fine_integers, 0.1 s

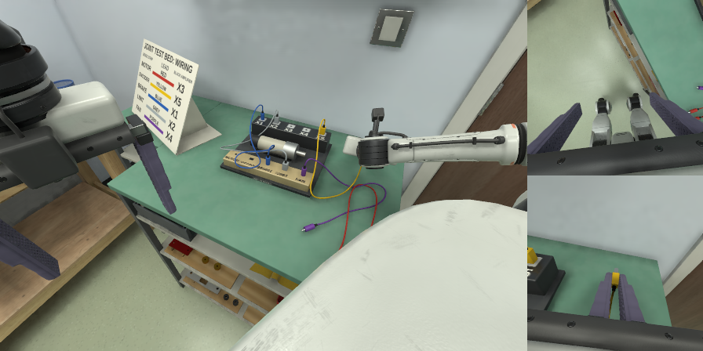R 357 -674 60, 34 -77 -54, -91 -42 3, 13. L 373 -10 244, 0 0 -100, 0 -100 0, 128. Base. Head -40 44. Camera 133 -53 491, 55 -47 -69, -65 -76 0
35731,-67393,5957,19989,-12573,10765,1306,37287,-1013,24438,31414,6,-9,12800,0,0,0,-7018,7658

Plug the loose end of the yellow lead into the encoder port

36866,-65715,10420,20150,-9798,11934,0,37281,-1008,24456,31413,7,0,12800,1,1,-2,-7016,7658
